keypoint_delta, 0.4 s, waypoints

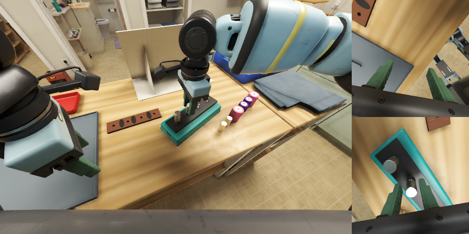R 45 286 277, 0 100 0, -32 0 95, 33. L -184 236 90, 0 100 0, 66 0 -75, 66. Base. Head 0 51. Camera 382, 0 77 63, 100 0 0

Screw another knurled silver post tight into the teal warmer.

R516470496520499505482500494 L500500500
